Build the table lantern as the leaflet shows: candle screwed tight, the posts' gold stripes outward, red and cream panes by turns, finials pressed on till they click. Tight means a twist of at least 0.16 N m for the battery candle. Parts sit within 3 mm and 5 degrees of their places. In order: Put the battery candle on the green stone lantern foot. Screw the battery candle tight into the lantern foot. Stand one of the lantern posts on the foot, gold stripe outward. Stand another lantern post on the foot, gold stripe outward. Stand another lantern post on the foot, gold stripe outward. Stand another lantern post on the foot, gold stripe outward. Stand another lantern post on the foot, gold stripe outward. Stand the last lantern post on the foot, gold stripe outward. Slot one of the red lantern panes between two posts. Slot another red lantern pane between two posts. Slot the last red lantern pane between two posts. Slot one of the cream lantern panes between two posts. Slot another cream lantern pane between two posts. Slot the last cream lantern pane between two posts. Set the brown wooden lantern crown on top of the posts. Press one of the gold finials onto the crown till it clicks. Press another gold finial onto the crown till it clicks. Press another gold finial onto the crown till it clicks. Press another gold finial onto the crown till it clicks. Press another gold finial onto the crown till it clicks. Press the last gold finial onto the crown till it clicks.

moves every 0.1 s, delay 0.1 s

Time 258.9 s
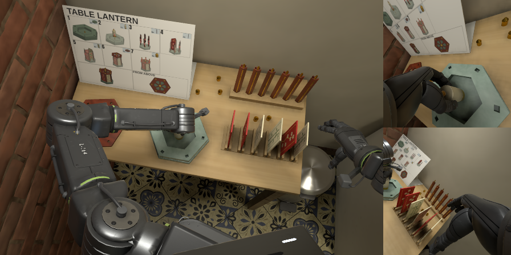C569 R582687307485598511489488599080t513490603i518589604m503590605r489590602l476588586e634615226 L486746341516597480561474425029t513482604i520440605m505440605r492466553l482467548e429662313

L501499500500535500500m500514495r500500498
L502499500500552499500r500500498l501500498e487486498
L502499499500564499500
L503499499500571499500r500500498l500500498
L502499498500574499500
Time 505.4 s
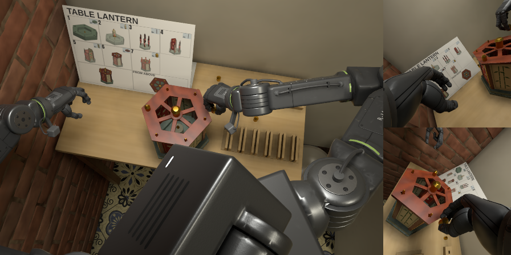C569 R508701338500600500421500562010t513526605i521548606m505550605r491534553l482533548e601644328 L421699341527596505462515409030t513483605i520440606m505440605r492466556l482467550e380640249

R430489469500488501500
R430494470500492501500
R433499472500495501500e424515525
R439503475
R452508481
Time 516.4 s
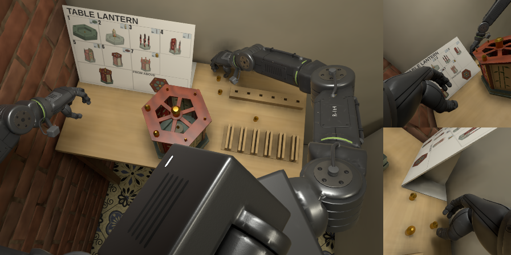C569 R524749397500600500425500566030t513517605i520561606m505561605r492534555l482532550e580663334 L421699341527596505462515409030t513483605i520440606m505440605r492466556l482467550e380640249

hold
hold
R500503499
R500508499
R500516499
R500522500
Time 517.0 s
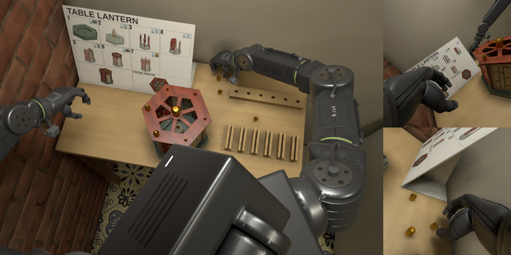C569 R524750397500600500425500566030t513517605i520561606m505561605r492534555l482532550e579665333 L421699341527596505462515409030t513483605i520440606m505440605r492466556l482467550e380640249

R501524500
R501524499
R501519499
R501513499
R500507498
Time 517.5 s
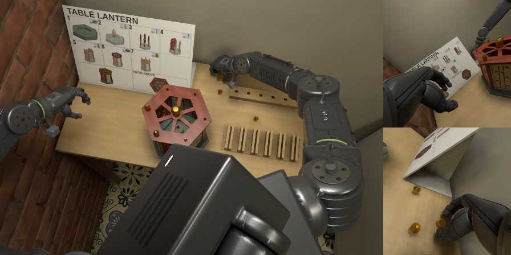C569 R524758397500600500424500566030t513517605i520561606m505561605r492534555l482532550e573671331 L421699341527596505462515409030t513483605i520440606m505440605r492466556l482467550e380640249

hold
R500501498
R501500499t500504500i500496500m500498500
Rt500506500i500494500m500495500
Rt500506500i500494500
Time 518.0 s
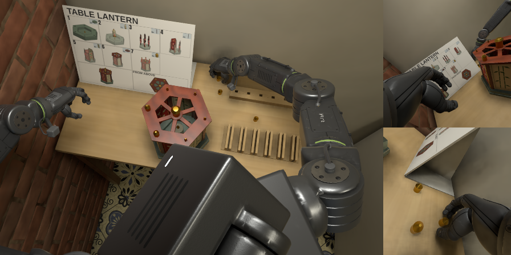C569 R524761397500600500425500566027t513519605i520559606m505560605r492534555l482532550e572673331 L421699341527596505462515409030t513483605i520440606m505440605r492466556l482467550e380640249

Rt500506500i500494500m500495500
Rt500505500i500494500m500495500
Rt500505499i500493499m500495500
Rt500505499i500493499m500495500
Rt500501500i500498500m500495500
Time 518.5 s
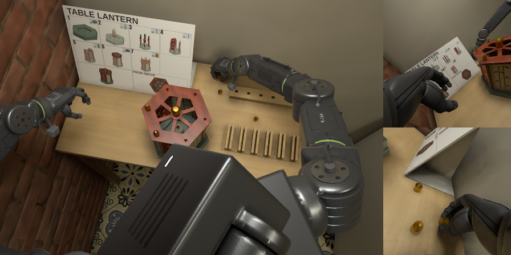C569 R524761397500600500425500566011t513527605i520550606m505552605r492534555l482532550e572673330 L421699341527596505462515409030t513483605i520440606m505440605r492466556l482467550e380640249

Rm500495500
Rt500503499i500498499m500500499
Rr500500499l500501499
R500497499
R500494499r500500498
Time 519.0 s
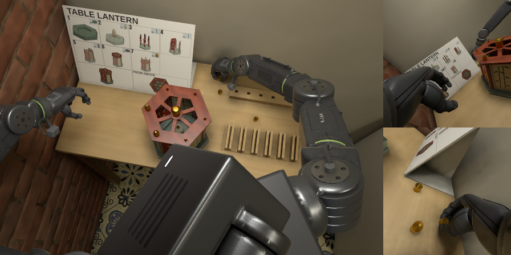C569 R524761397500600500425500566010t513527605i520548605m505550605r492534555l482533549e572673331 L421699341527596505462515409030t513483605i520440606m505440605r492466556l482467550e380640249

R500489499
R501486498
R500483498
R501482498
R500484498
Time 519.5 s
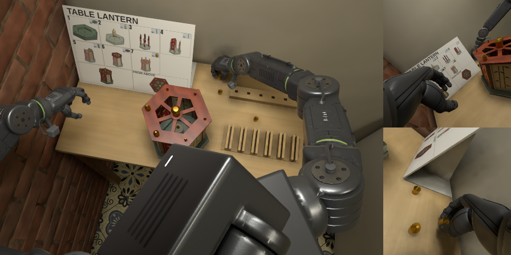C569 R524757397500600500425500566009t512527604i521548605m505551605r492534553l482533549e574670332 L421699341527596505462515409030t513483605i520440606m505440605r492466556l482467550e380640249

R501488498e505489505
hold
hold
hold
hold
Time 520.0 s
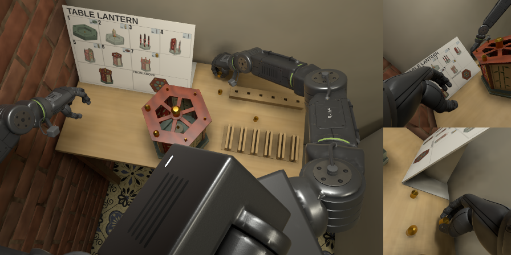C569 R524753397500600500425500566009t512527604i521548605m505551605r492534553l482533549e577666333 L421699341527596505462515409030t513483605i520440606m505440605r492466556l482467550e380640249

hold
R499491492500497500500
R498483484500494500500
R497470472500490500500
R496460461500486500500
R495451451500483500500
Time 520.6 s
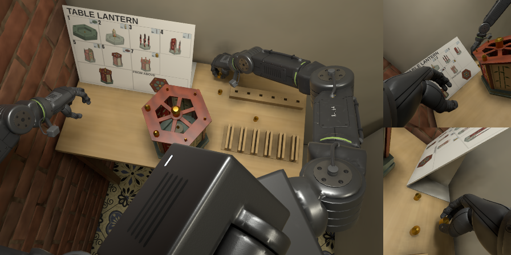C569 R523748393500600500420500561009t512527604i521548605m505551605r492534553l482533549e584660333 L421699341527596505462515409030t513483605i520440606m505440605r492466556l482467550e380640249

R494445445500480500500
R492442441499476501500
R491440440499471500500
R490440439498465500500
R490440440498460500500e520474493
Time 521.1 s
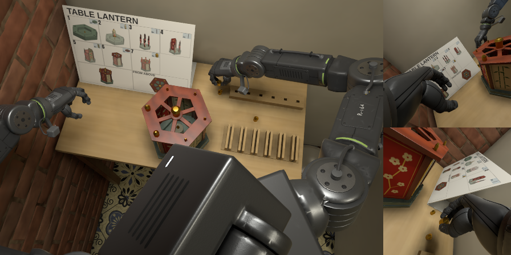C569 R520727372500600501406500535009t512527604i521548605m505551605r492534553l482533549e599648329 L421699341527596505462515409030t513483605i520440606m505440605r492466556l482467550e380640249

R488442439498457500500e513478496
R486445439498457501500e506481500
R480452438498462501500
R474461437498469500500
R465471435498479500500
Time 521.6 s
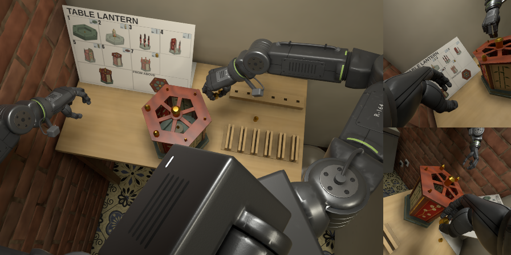C569 R514707350500600500401500484009t512527604i521548605m505551605r492534553l482533549e602641329 L421699341527596505462515409030t513483605i520440606m505440605r492466556l482467550e380641249

R459480435499487500500
R457488437499492500500
R459494442
R466501452
R475506464e474509512
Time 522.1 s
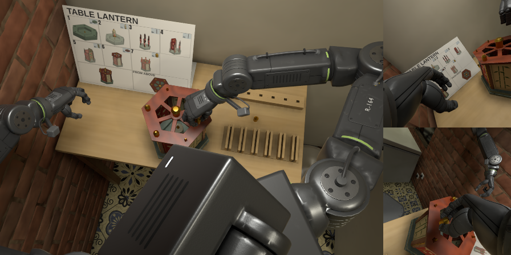C569 R499701327501600499405501468009t512527604i521548605m505551605r492534553l482533549e591643335 L421699341527596505462515409030t513483605i520440606m505440605r492466556l482467550e380641249

R486509478499499501500e482507507
R494510488e490506503
R498507495e495502502
Re497501501
hold
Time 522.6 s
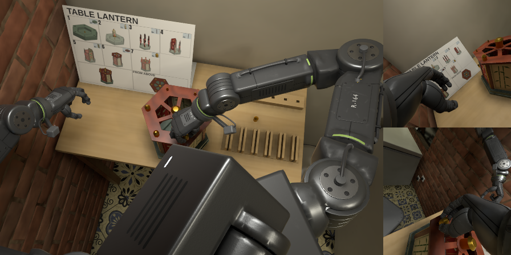C569 R494704320500600498405500467009t512527604i521548605m505551605r492534553l482533549e587644337 L421699341527596505462515409030t513483605i520440606m505440605r492466556l482467550e380640249

hold
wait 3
R502500500
hold
hold
hold
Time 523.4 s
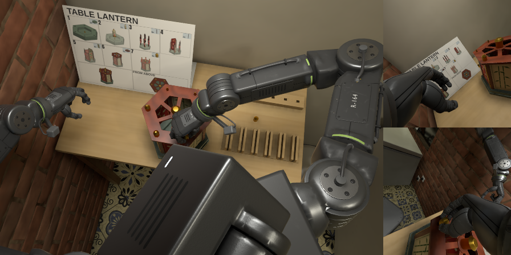C569 R494704320500600498406500467009t512527604i521548605m505551605r492534553l482533549e587644337 L421699341527596505462515409030t513483605i520440606m505440605r492466556l482467550e380641249

R501500499
R501501499
R501502499
R501502499
R501503499
R501503499
R501504499
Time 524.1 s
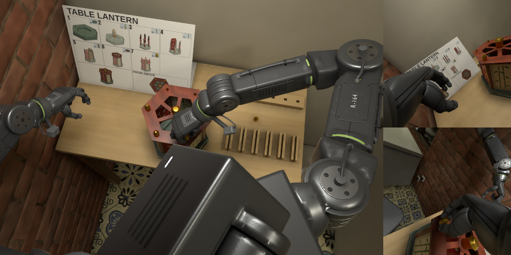C569 R494705320500600498406500467009t512527604i521548605m505551605r492534553l482533549e587645337 L421699341527596505462515409030t513483605i520440606m505440605r492466556l482467550e380641249

R501504499
R501504499
R501502499
hold
hold
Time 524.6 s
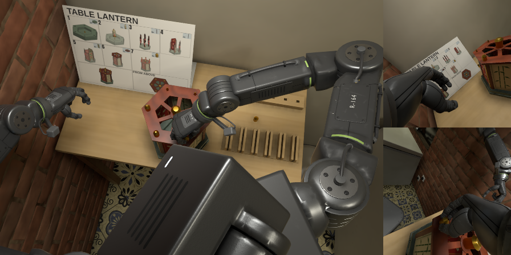C569 R494707320500600498406500467009t512527604i521548605m505551605r492534553l482533549e587646337 L421699341527596505462515409030t513483605i520440606m505440605r492466556l482467550e380641249

R501501499t502504499i499497499m500498500
R501503499t502509497i498495498m500496499r500500499l500500498
R501504499t503510497i498494498m500495499r500500498
R501505499t502510497r500500498
R501504499r500500498l501501498
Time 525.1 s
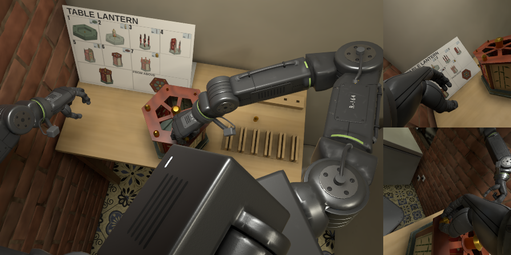C569 R494708320500600498406500467008t513529604i520548605m505550605r492534552l482533547e587646337 L421699341527596505462515409030t513483605i520440606m505440605r492466556l482467550e380641249

R501504499i499493498r500500498
R501504499r500500498l501501498
R501504499
Rr500501498l500500498
hold
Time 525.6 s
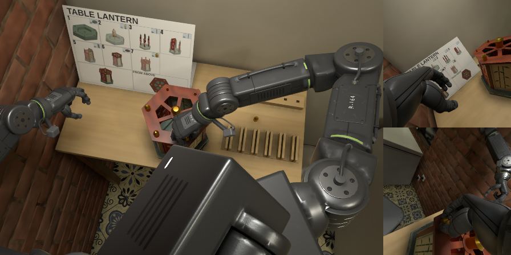C569 R494709320500600498406499467007t513528604i520548605m505549605r492534549l482534545e587647337 L421699341527596505462516409030t513483605i520440606m505440605r492466556l482467550e380641249

R501501499
R501498499
R501497499r499501499l500501499
R501495499
hold
hold
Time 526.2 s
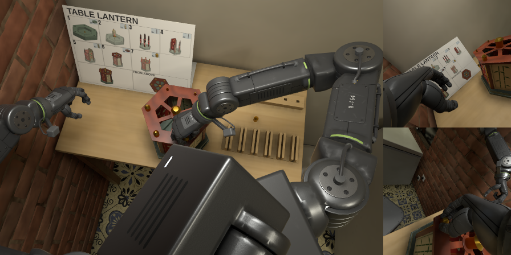C569 R494708320500600498406500467007t513528604i520548606m505550605r491536547l482535543e587646337 L421699341527596505462515409030t513483605i520440606m505440605r492466556l482467550e380641249

hold
hold
R501500499
R501501499t500509497
hold
R501501499t500507498i499496498m500497498
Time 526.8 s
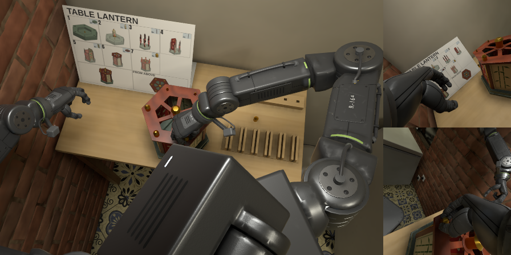C569 R494708320500600498406500467007t513528604i520548606m505550605r491536547l482535543e587647337 L421699341527596505462515409030t513483605i520440606m505440605r492466556l482467550e380641249

Rt500502500i500499500m500499500
Rt501500500i500501500m500501500
Rt501499500i500501500m500501500
Rt501498500i500502500m500502500
Rt500497500i500502500m500503500
Rt500494500i500507500m500507500r500500501l500499501
Rt499492500i499511500m500509500r500499504
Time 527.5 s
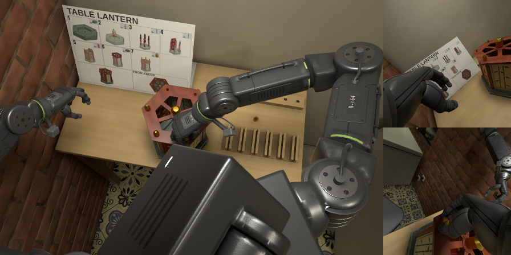C569 R494708320500600498406500467014t513525604i521551606m505553606r491536547l482535543e587647337 L421699341527596505462515409030t513483605i520440606m505440605r492466556l482467550e380641249

Rm500507500r500499503l500498504
Ri500505500r500499505
Rt500499500r500499504l501499505
Rr500499504
Rr500500502l501500503
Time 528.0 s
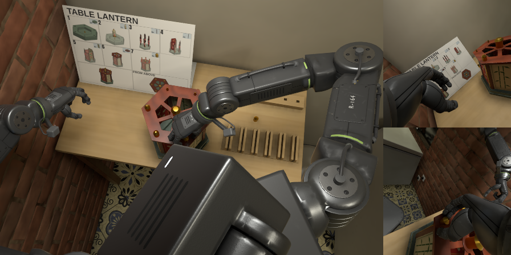C569 R494708320500600498406500467030t513518604i520561606m505561606r491534553l482533548e587647337 L421699341527596505462515409030t513483605i520440606m505440605r492466556l482467550e380641249

Rr500500502
Rr500500501l500500501
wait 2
R501494499
R501487499
R503478502500503500500
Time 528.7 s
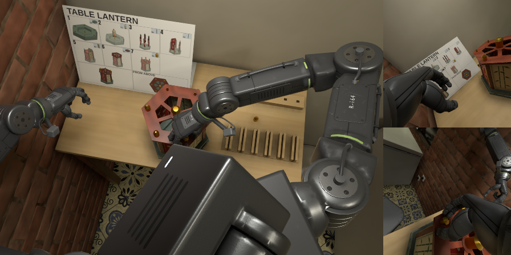C569 R494708320500600498406500467030t513518604i520561606m505561606r491534556l482533550e587647337 L421699341527596505462515409030t513483605i520440606m505440605r492466556l482467550e380641249

R506474507500506500500
R513476519501515500500
R520483531501523500500
R529494545501534500500
R535504555500542500500
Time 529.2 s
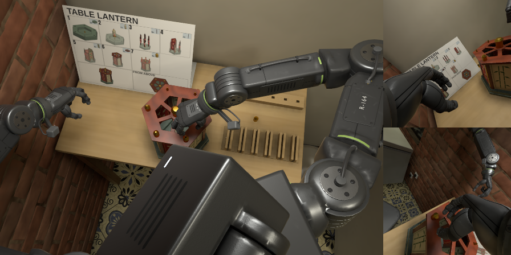C569 R498699328500600499401500488030t513518604i520561606m505561606r491534556l482533550e595642334 L421699341527596505462516409030t513483605i520440606m505440605r492466556l482467550e380641249

R539511562500547500500
R540516565501550500500
R539521564501550500500
R536527561501549500500e510510489
R531537556501544500500e500514496
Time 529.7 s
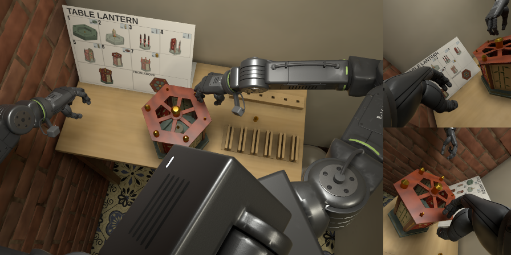C569 R513706352499600499413500549030t513518604i520561606m505561606r491534556l482533550e605644325 L421699341527596505462515409030t513483605i520440606m505440605r492466556l482467550e380641249

R525546552502539500500
R520555548502533499500
R516561544502529499500
R514565542501527499500
R513566539501526499500
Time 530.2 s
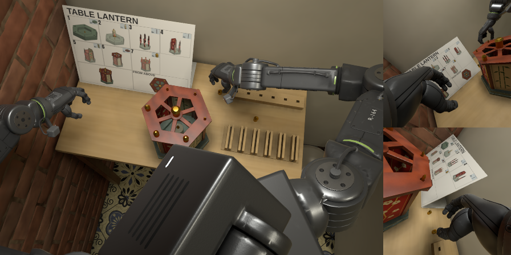C569 R521726371500600499443501582030t513518604i520561606m505561606r491534556l482533550e600653327 L421699341527596505462515409030t513483605i520440606m505440605r492466556l482467550e380641249

R512562535501523500500
R510557529501520500500
R507546521501514500500e474526502
R505535513501510500500
R502521506
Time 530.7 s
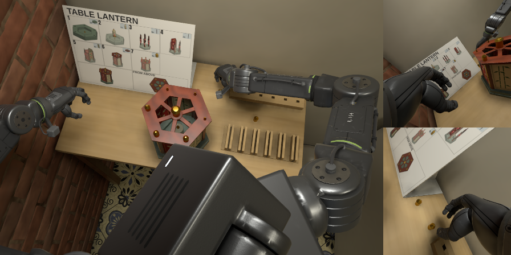C569 R525746383500600499465501594030t513518604i520561606m505561606r491534556l482533550e590665328 L421699341527596505462515409030t513483605i520440606m505440605r492466556l482467550e380640249

hold
R500504499
hold
hold
hold
R500504499
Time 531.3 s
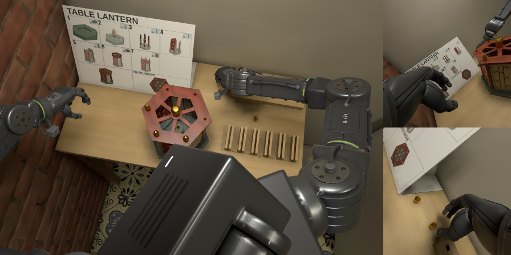C569 R525749383500600500468500595030t513518604i520561606m505561606r491534556l482533550e589666327 L421699341527596505462515409030t513483605i520440606m505440605r492466556l482467550e380640249

R500508499
R499516498
R499521498
R499524498
R500523499
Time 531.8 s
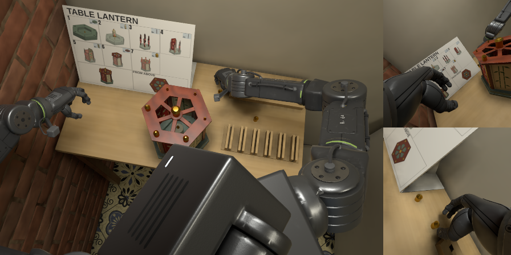C569 R525754383500600500467500595030t513518604i520561606m505561606r491534556l482533550e586670327 L421699341527596505462515409030t513483605i520440606m505440605r492466556l482467550e380640249

R500518499
R501513499
R500507499
hold
hold
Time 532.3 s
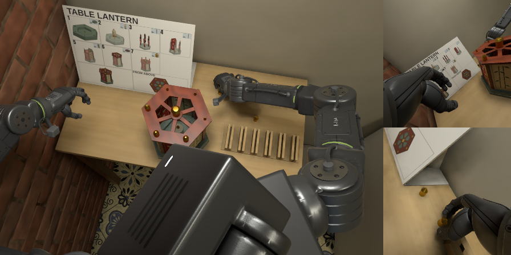C569 R525760383500600500467500595030t513518604i520561606m505561606r491534556l482533550e584673326 L421699341527596505462515409030t513483605i520440606m505440605r492466556l482467550e380640249

Rt500503500i499496500m500497500
Rt500505500i499493500m500494500
hold
Rt500504500i500493500m500494500
Rt500504500i500493500m500494500
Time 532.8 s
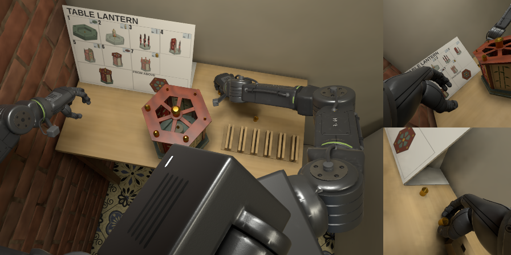C569 R525760383500600500467500595018t513523604i520553606m505555606r491534556l482533550e584673326 L421699341527596505462515409030t513483605i520440606m505440605r492466556l482467550e380640249

Ri500493499m500494499
Rt500504500i500493499m500494499
Rt500499500i500498500m500495500
Ri500499500m500496500
Rt500504499i500497499m500500499
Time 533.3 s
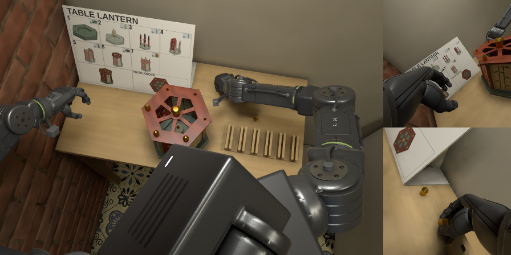C569 R525760383500600500467500595011t513524605i520548606m505547606r491534556l482533550e584673326 L421699341527596505462515409030t513483605i520440606m505440605r492466556l482467550e380640249

Rm500501499r500500499l500500499
R501497499r500500498
R501494499i499498499
R501490499m500499500l500500499
R500487499t502503500
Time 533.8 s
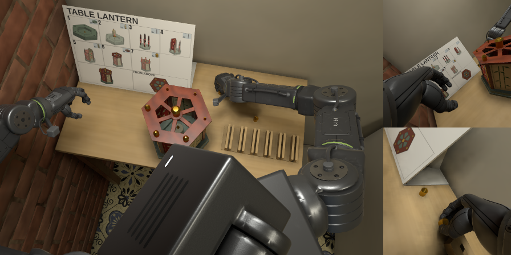C569 R525759383500600500467500595010t512525604i520547605m505549605r491534554l482533549e584672326 L421699341527596505462515409030t513483605i520440606m505440605r492466556l482467550e380640249

R500484499
R500483499
R501485499
R501489499
R500493499
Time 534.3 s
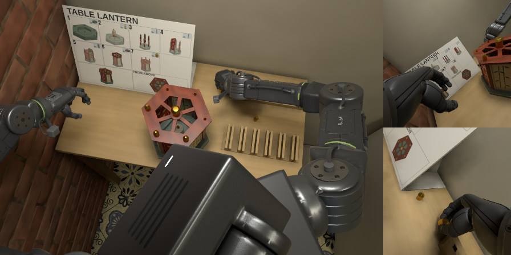C569 R525754383500600500468500595010t513525605i520548605m505548605r491534554l482533548e587670326 L421699341527596505462515409030t513483605i520440606m505440605r492466556l482467550e380640249

hold
hold
R501499499
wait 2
R498491497500498500500e501493504
R493481495500496500500e503488506
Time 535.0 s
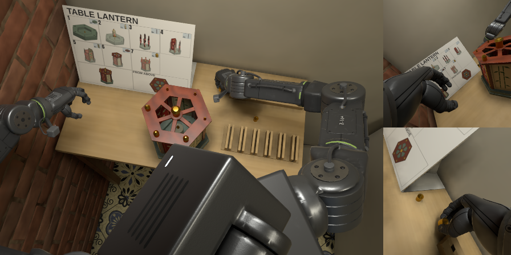C569 R525753383500600500467500595010t513525605i520548605m505548605r491534554l482533548e587669327 L421699341527596505462515409030t513483605i520440606m505440605r492466556l482467550e380640249

R487465493500493500500e507481508
R481452489500490499500e509476509
R475441486500489500500e509473510
R470435483500488500500t500503499e505473511
R465434481500489500500e500475512
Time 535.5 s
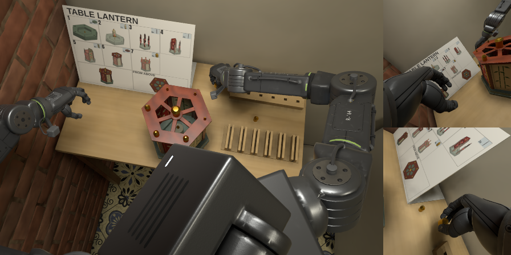C569 R517735379500600501457500590010t513525605i520547605m505548605r491534554l482533548e591660330 L421699341527596505462515409030t513483605i520440606m505440605r492466556l482467550e380640249

R461435478500490500500e494478513
R457438476500492500500e486481515
R454440474500492500500
R450446472500492500500
R447452471500492500500
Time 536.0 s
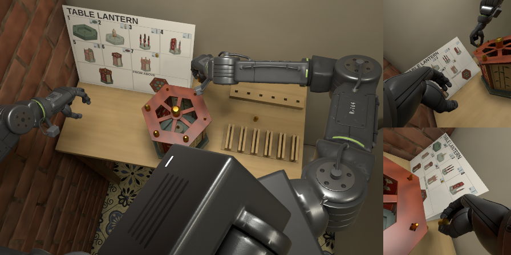C569 R501712371500600501446499584010t512525605i520547605m505548605r491534554l482533548e586653335 L421699341527596505462515409030t513483605i520440606m505440605r492466556l482467550e380640249

R446462471500491500500
R448472472500491500500e457494516
R458485477500493500500
R469496482500495500500
R482503489500497500500
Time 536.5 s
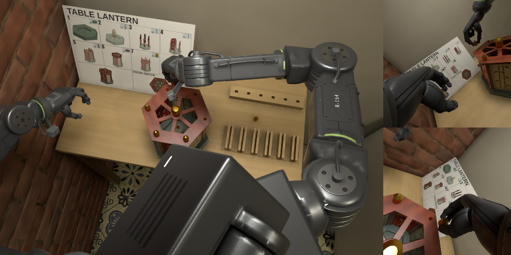C569 R483702362500600501439499579010t512525605i520547605m505548605r491534554l482533548e575651340 L421699341527596505462515409030t513483605i520440606m505440605r492466556l482467550e380640249

R492506494
R498506498
hold
hold
R501500499
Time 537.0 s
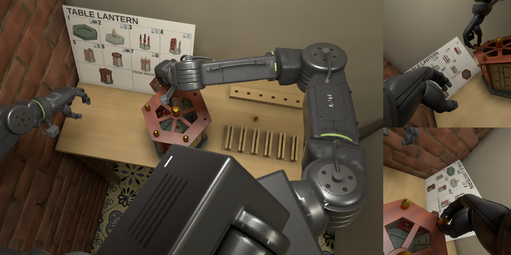C569 R479704361501600501437499578010t512525605i520547605m505548605r491534554l482533548e570653341 L421699341527596505462515409030t513483605i520440606m505440605r492466556l482467550e380640249

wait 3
R501500499
R501501499
R501502499
R501503499
R501503499
R501504499
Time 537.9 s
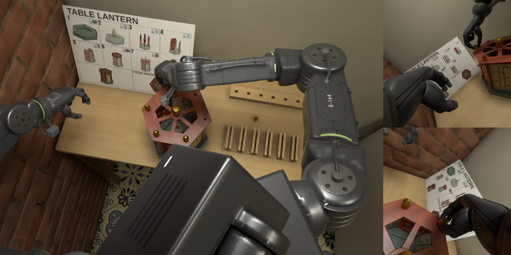C569 R479705361500600501437499578010t512525605i520547605m505548605r491534554l482533548e570653341 L421699341527596505462515409030t513483605i520440606m505440605r492466556l482467550e380640249

R501504499
hold
R502502500
hold
hold
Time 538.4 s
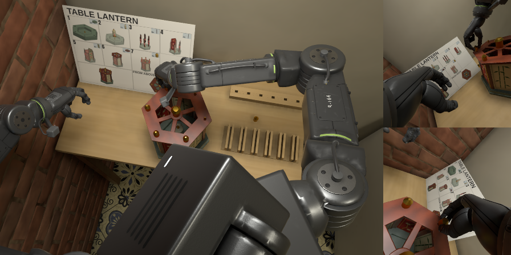C569 R479706361500600501437499578010t512525605i520547605m505548605r491534554l482533548e570654340 L421699341527596505462516409030t513483605i520440606m505440605r492466556l482467550e380640249

hold
R501501499t501505499m500498499
R501503499t502510498i499495499m500496498r500501498l501501499
R501504499t502512496i499494498m500495497r500500498l501501498
R501505499i499493498m500495498r500500498
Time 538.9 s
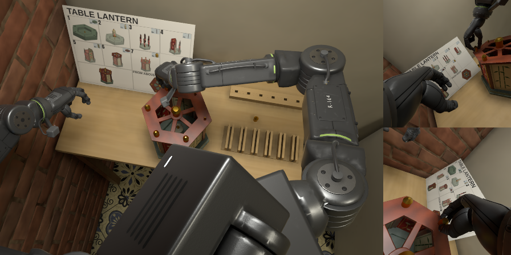C569 R479707361500600501437499578009t513526605i520548606m505548605r491534553l482533548e570654340 L421699341527596505462516409030t513483605i520440606m505440605r492466556l482467550e380640249

R501504499t501511497m500494498r500500498l500500498
R501504499r500500498l500500498
R501504499r500500498
R501504499
Ri498494498m500495498r500501498l500501498
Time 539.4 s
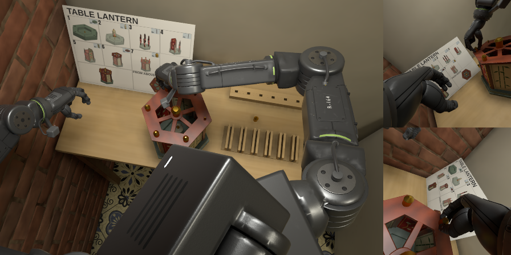C569 R479708361500600501437499578007t513527605i521546606m505547605r492534550l482534545e570655340 L421699341527596505462516409030t513483605i520440606m505440605r492466556l482467550e380640249

hold
R501501499
R501499499
R501497499t502511497r500501499
R501496499
R501496499
Rt501508498i498495498m499497498
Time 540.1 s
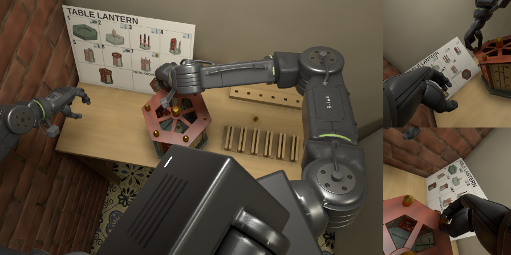C569 R479708361501600501437499578007t513527605i521547606m506547605r492536547l482535543e570655340 L421699341527596505462515409030t513483605i520440606m505440605r492466556l482467550e380640249

hold
Rm500496498
Rt501510497i499494498
Rt502511497i499493498
Rm500495498
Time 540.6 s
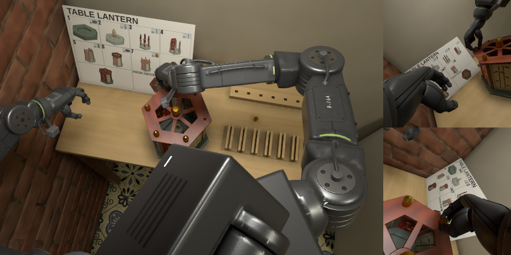C569 R479707361500600501437499578008t513527605i520547606m505547605r492536547l482535543e570655340 L421699341527596505462516409030t513483605i520440606m505440605r492466556l482467550e380640249

R501500499
R501501499i498493497
hold
R501501499t501509497i499495498m499496498
Rt500503499i500498499m500499499
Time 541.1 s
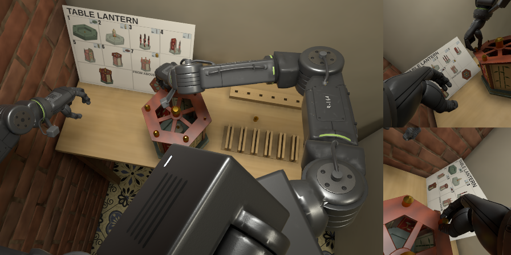C569 R479708361500600501437499578007t513527605i521547606m505547605r492536547l482535543e570655340 L421699341527596505462515409030t513483605i520440606m505440605r492466556l482467550e380640249

Rt500499500i500501500m500501500
Rt500499500i500502500m501502500
Rt500498500i500502500m500502500
Rt500498500i500503500m500503500
Rt500495500i499507500m500507500r500500501l500500501
Rt500491500i499512500m500511500r500499504l500499503
Rt500494500r500499503
Rt500498500i500506500r500499506l501499504
